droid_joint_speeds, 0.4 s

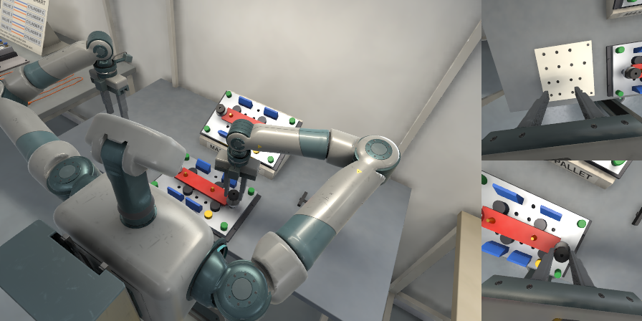R joints 107 20 -94 129 -77 82 -87, 398 -25 97, 0 0 -100, 26 -97 0, 38. L joints 104 84 -76 121 106 -113 40, 399 493 185, 0 0 -100, 0 -100 0, 66. Torso joints 625. Base. Camera -146 -300 867, 64 31 -71, 52 -85 9

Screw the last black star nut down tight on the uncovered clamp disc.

[-0.01, -0.01, -0.05, 0.02, -0.04, -0.04, 0.02, 0.78, 0.00, 0.00, 0.00, 0.00, 0.00, 0.00, 0.00, 0.49, 0.002, 0.000, 0.000, 0.000]
